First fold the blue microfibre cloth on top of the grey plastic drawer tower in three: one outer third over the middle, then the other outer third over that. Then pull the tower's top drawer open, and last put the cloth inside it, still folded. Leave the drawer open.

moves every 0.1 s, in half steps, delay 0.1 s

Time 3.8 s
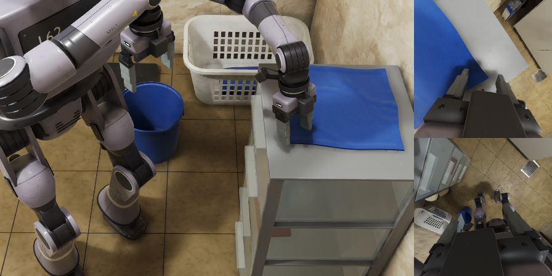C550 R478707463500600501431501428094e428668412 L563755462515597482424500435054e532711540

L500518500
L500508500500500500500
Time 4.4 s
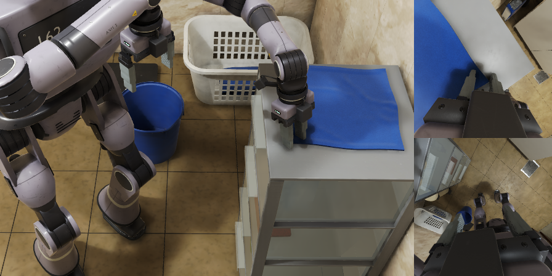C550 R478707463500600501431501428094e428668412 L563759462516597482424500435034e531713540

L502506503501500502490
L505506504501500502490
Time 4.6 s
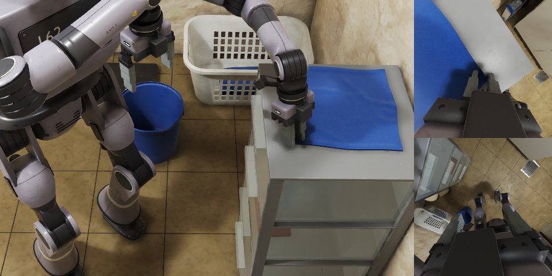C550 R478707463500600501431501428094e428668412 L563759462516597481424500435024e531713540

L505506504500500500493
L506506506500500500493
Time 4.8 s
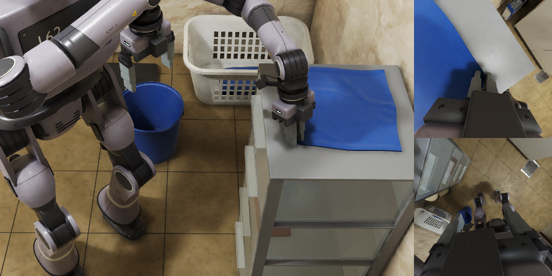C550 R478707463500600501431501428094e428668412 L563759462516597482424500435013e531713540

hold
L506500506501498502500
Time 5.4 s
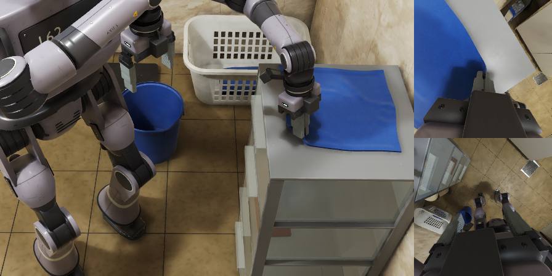C550 R478707463500600501431501428094e428668412 L568752465517597482427500431005e532710542

L516454660498464501500
L474532676500464500500
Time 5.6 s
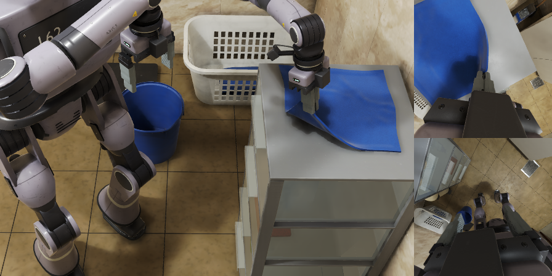C550 R478707463500600501431501428094e428668412 L573740478519597484436500423005e533704550

L464568624503462501500
L475568545501458502500
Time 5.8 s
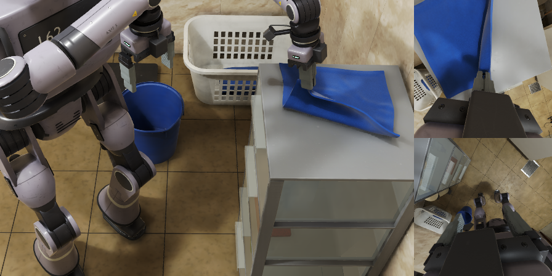C550 R478707463500600501431501428094e428668412 L571743496521597487447500415005e530704568

L487556498501462502500
L495536491500470500500
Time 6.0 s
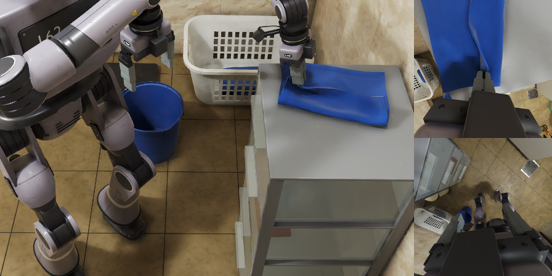C550 R478707463500600501431501428094e428668412 L568750502522597490460500408005e528705573

L498518497500482500500
hold
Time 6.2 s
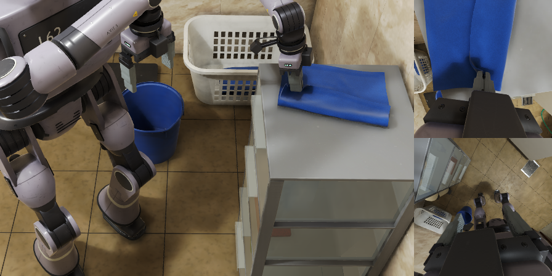C550 R478707463500600501431501428094e428668412 L567754501523597493471500404005e528706572

hold
hold
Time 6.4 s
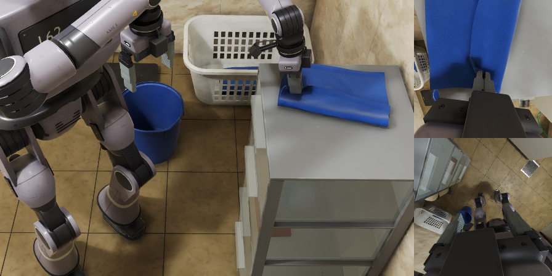C550 R478707463500600501431501428094e428668412 L567755501523597494474500403005e528707572

L500500500500500500529
hold
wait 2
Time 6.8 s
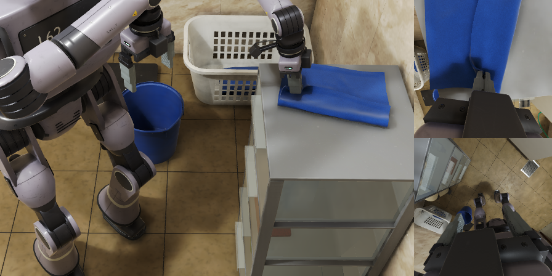C550 R478707463500600501431501428094e428668412 L567755501523597494474500403005e528707571

hold
hold
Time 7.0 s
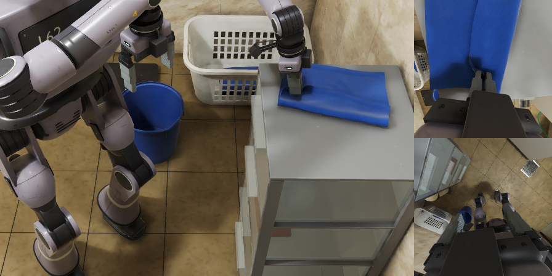C550 R478707463500600501431501428094e428668412 L567755501523597494474500403026e528707571

L500498500
L500488500500496500500
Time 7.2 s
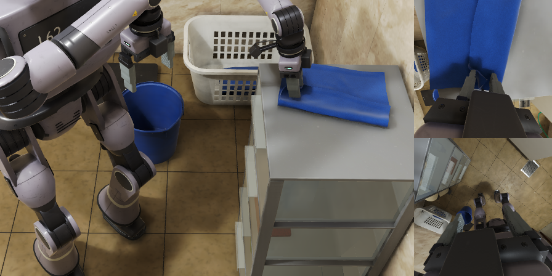C550 R478707463500600501431501428094e428668412 L567755501523597494474500403034e528707571

L500476500500492500500
L500464507500482500500
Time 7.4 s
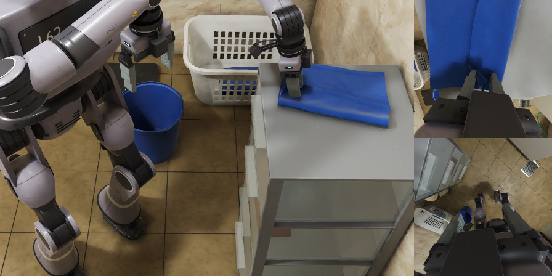C550 R478707463500600501431501428094e428668412 L567754501523597494475500403034e528707571

L499460514500474500500
L499470526500468500500
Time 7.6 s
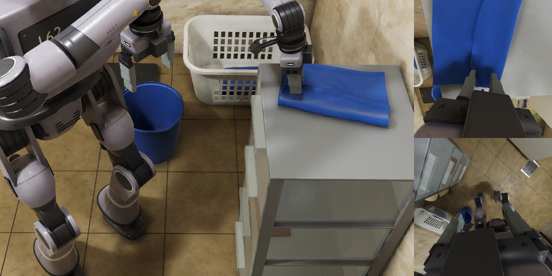C550 R478707463500600501431501428094e428668412 L567750501524597495481500402034e529706571

L500486535500466500500
L500496539500466500500
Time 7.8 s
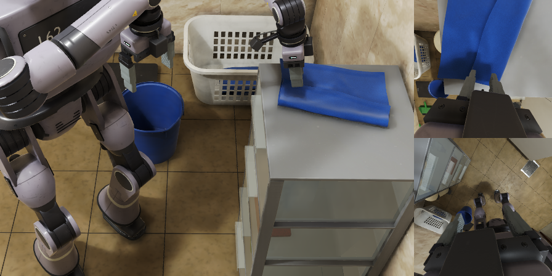C550 R478707463500600501431501428094e428668412 L567747504524597498492500400034e529705572

L498500540500466500500
L497500541502464499500
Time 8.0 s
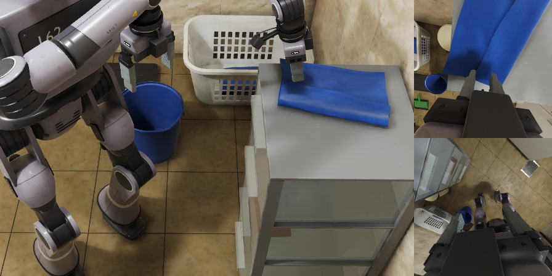C550 R478707463500600501431501428094e428668412 L567746508524597501505499400034e528704574

L498500540502464499500
L498500540500466500500
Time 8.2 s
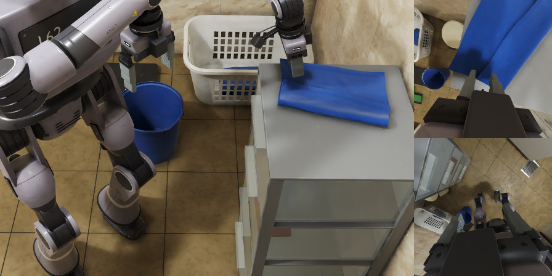C550 R478707463500600501431501428094e428668412 L567746513524597504518500402034e527703577

L498502540500466500500
L498502540500464500500
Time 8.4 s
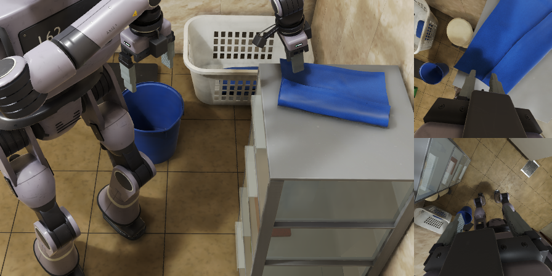C550 R478707463500600501431501428094e428668412 L567746517523597507530500405034e526702579

L498500540500466500500
L498500540500466500500
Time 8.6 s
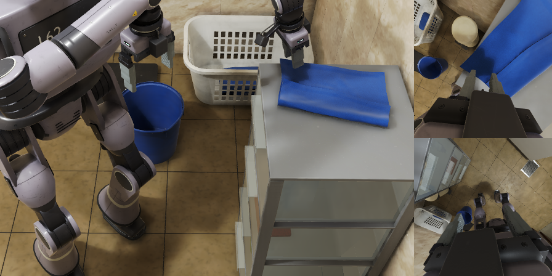C550 R478707463500600501431501428094e428668412 L566746521522597510543500410034e525702581

L498500540500466500500
L497502534500470500500
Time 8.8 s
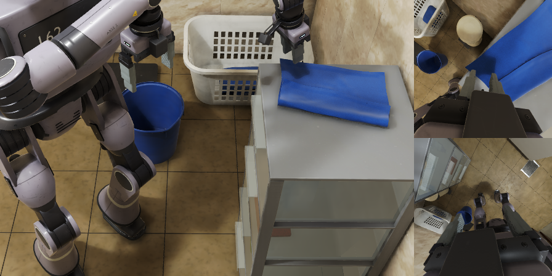C550 R478707463500600501431501428094e428668412 L566746526521597513554500416034e524701583

L497500527500478500500
L499500514501488502500
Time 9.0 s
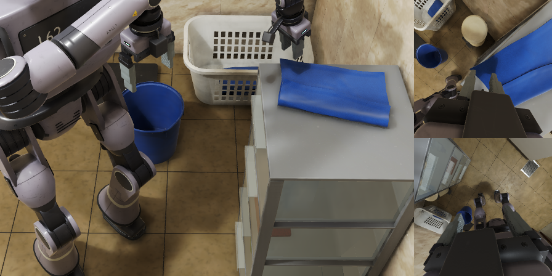C550 R478707463500600501431501428094e428668412 L566747529519597515563499423034e523700585

hold
L500500500500500500500
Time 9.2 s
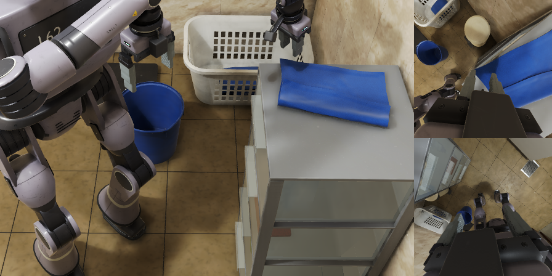C550 R478707463500600501431501428094e428668412 L566746531518597516567500426034e522699586

L500500500
hold
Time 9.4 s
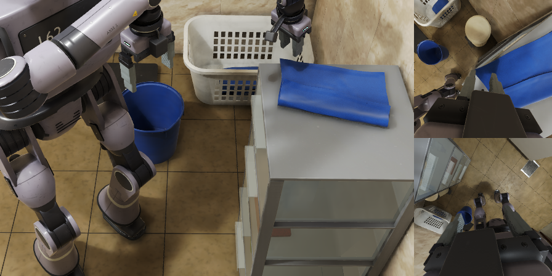C550 R478707463500600501431501428094e428668412 L566747531518597516567500426034e522699586

L500516504500506500500
L500534512500512500500
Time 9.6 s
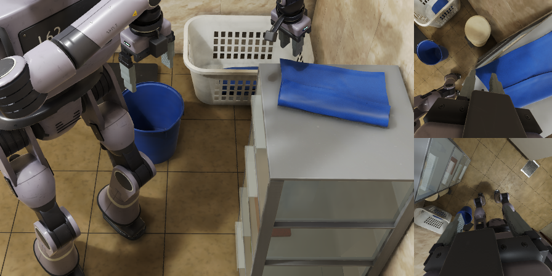C550 R478707463500600501431501428094e428668412 L566746531518597516567500426034e522699586

L500548516500514500500
L502554515500514500500
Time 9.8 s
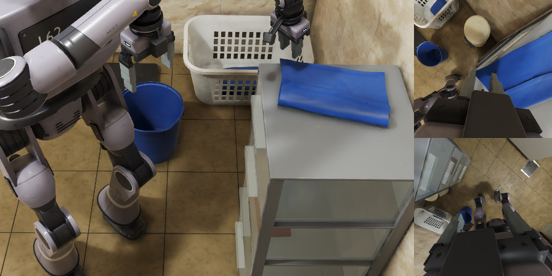C550 R478707463500600501431501428094e428668412 L566750532518597515564500423034e521699587

L501548509500510500500
L500532504
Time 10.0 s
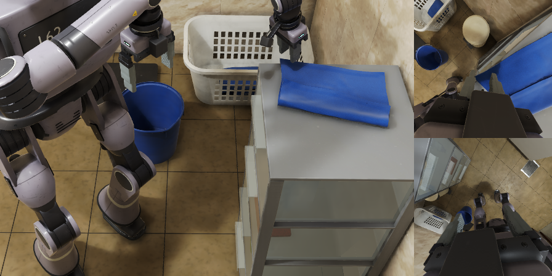C550 R478707463500600501431501428094e428668412 L566756534519597515560500420034e520699589

L500514500
hold
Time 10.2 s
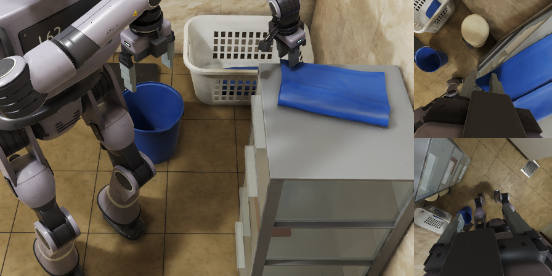C550 R478707463500600501431501428094e428668412 L566759534520597514559500419034e520699589

hold
L498506497
L498506492
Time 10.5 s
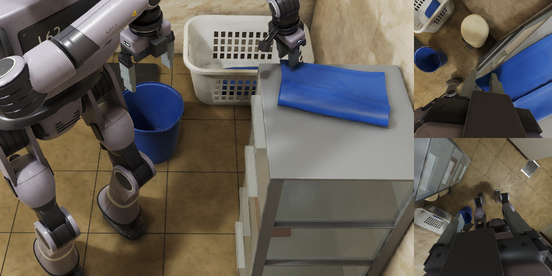C550 R478707463500600501431501428094e428668412 L566759534520597514559499419034e520699589

L497506483
L497506479
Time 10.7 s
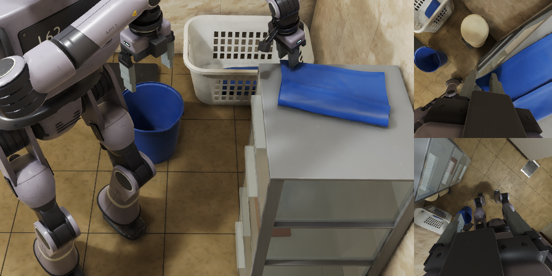C550 R478707463500600501431501428094e428668412 L566759534520597514559499419034e520699589

L496506477
L495506480
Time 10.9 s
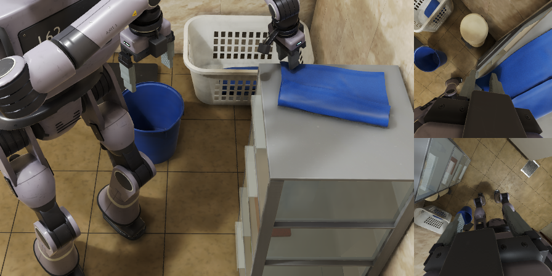C550 R478707463500600501431501428094e428668412 L566759532520597514559499419034e521701588

L496506481
L496506486
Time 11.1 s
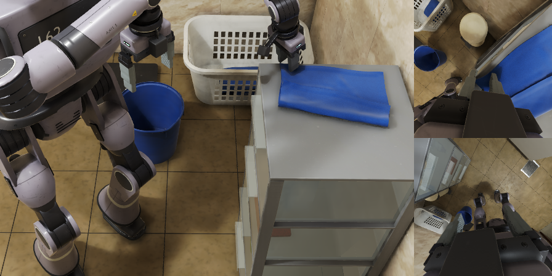C550 R478707463500600501431501428094e428668412 L565759530520597514559499419034e522702586

hold
L500506496
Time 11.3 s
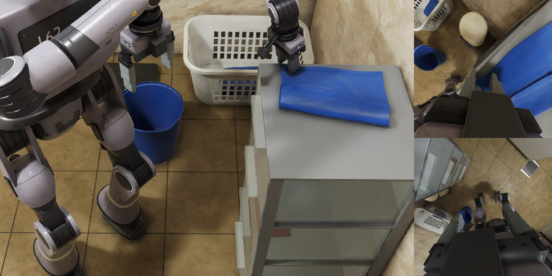C550 R478707463500600501431501428094e428668412 L565759528520597514559500419034e522702585

hold
hold
hold
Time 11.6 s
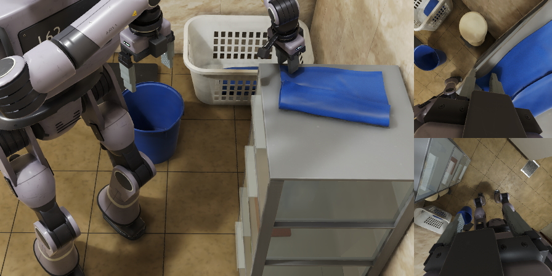C550 R478707463500600501431501428094e428668412 L565759528520597514559500419034e522702585

L500506496500500500490
L501506495500500500490
L503506494501500502490
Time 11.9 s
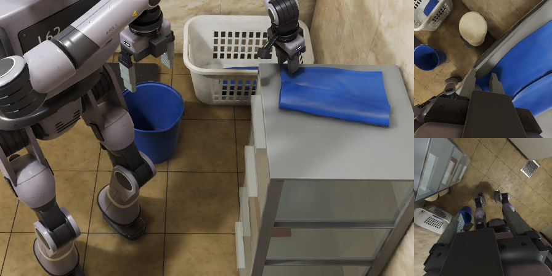C550 R478707463500600501431501428094e428668412 L565759528520597514559499419034e523702585

hold
L502506496500500500490
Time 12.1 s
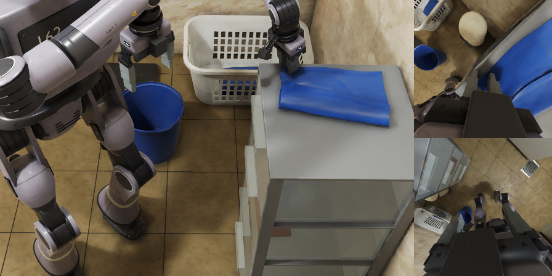C550 R478707463500600501431501428094e428668412 L565759527520597514559500419024e523703584

L504506495500500500490
L504506495500500500490
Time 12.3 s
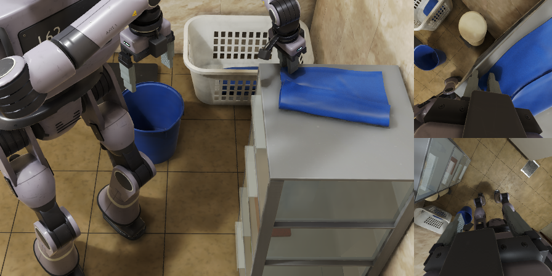C550 R478707463500600501431501428094e428668412 L565759527520597514559499419024e523703584

L506500494500500500490
L517468493501496502493
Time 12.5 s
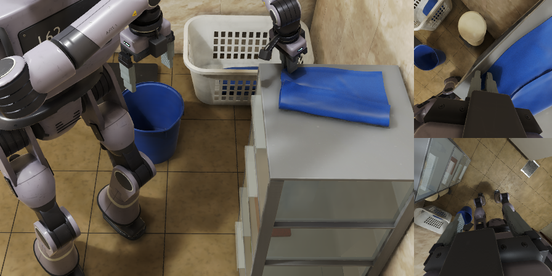C550 R478707463500600501431501428094e428668412 L566759526520597514559499419014e523703584

L529430478501496502493
L536392432500512500494
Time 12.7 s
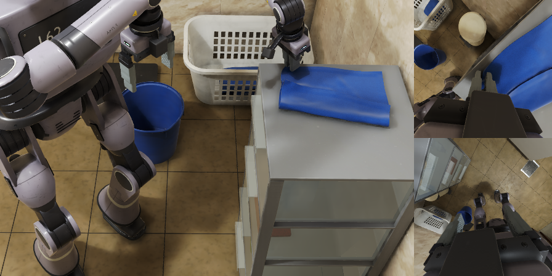C550 R478707463500600501431501428094e428668412 L568755525519597514560500420004e524703582

L528386382500530500500
L481452335502538499500
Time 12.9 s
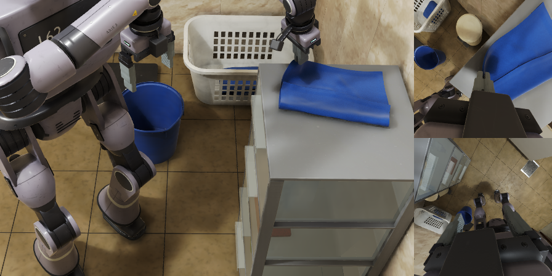C550 R478707463500600501431501428094e428668412 L572742517520597513555500416004e527704576

L437532323502540499500
L441572388500544500500
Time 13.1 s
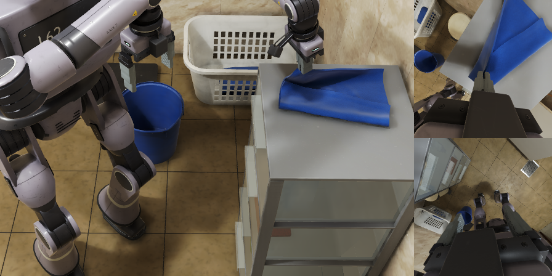C550 R478707463500600501431501428094e428668412 L569740498522597510542500409003e532705561

L471570471500544500500
L492552514497536499500
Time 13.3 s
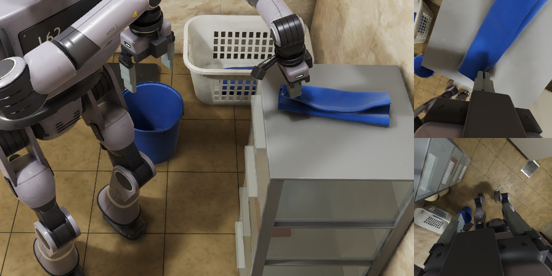C550 R478707463500600501431501428094e428668413 L563747489523597507527501404003e532708553

L497534511498528501500
L499514503500516500500
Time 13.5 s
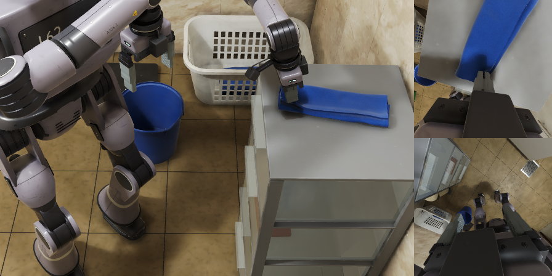C550 R478707463500600501431501428094e428668412 L563752491524597504515500401003e531710557

hold
L499500503
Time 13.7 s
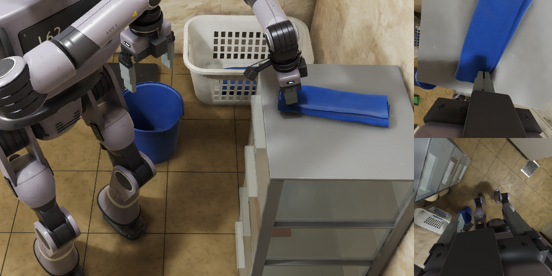C550 R478707463500600501431501428094e428668412 L563753491524597503510500401003e531710558

hold
hold
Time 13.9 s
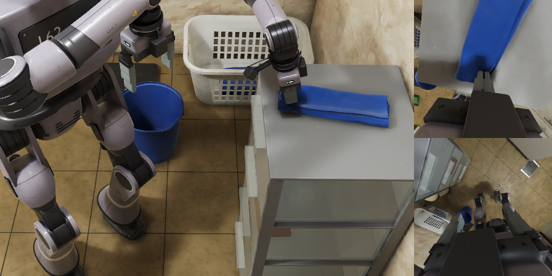C550 R478707463500600501431501428094e428668412 L563753491524597503510500401003e531710559

Re490474503
Re479446508
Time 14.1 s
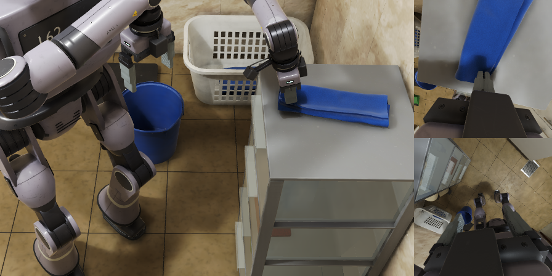C550 R478707463500600501431501428094e428668412 L563753491524597503510500401003e531710559

Re475436513
R499498498e476438519
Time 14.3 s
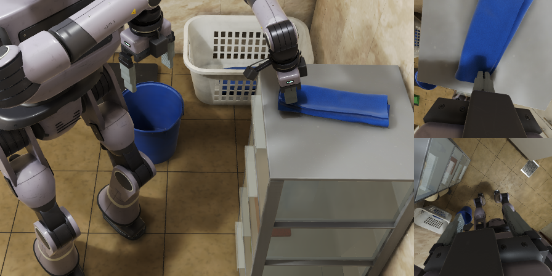C550 R478707463500600501431501428094e426663413 L563753491524597503511500401003e531710559

Re475440524 L500502500
R501498497e475444529
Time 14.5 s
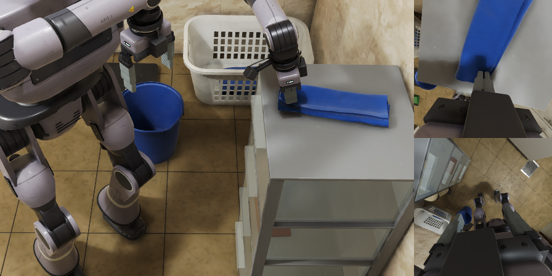C550 R478707463500600501431501428094e424656415 L563753491524597503511500401003e531710559

R506504499502500496462e483464519 L500500500500500500540
R514516501507502491500e494496497 L500498500500500500540
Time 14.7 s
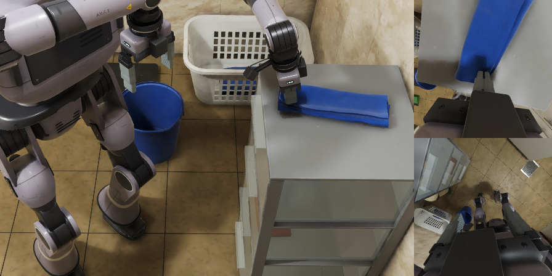C550 R478707463501600501431501428094e421650418 L563754491524597503511500401003e531710559

R524532502512504486500 L502496499500500500540
R538546501517504478500 L500486500500502500535
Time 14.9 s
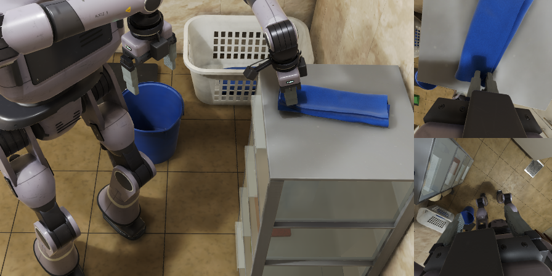C550 R480710463504600504430506429094e420649418 L563753491524597503511500401030e531710559

R543554502520504472500 L501472502500504500500
R546556503522506471500 L502458503500508500500
